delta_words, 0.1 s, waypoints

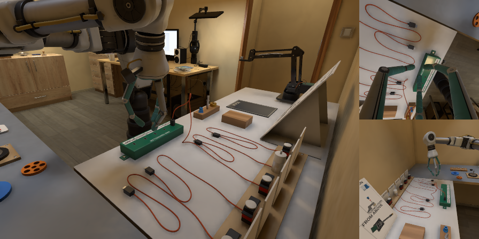R -78 222 479, -8 97 24, -60 -24 76, 27, tips 0 -20 200, 17 9 199, -17 10 199. Camera 358, 1 40 91, 100 -1 0

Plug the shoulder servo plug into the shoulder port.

R down 20 near 70 tipnear 3 cw 13 tipleft 14 open 1t500500500i500500500m500500500
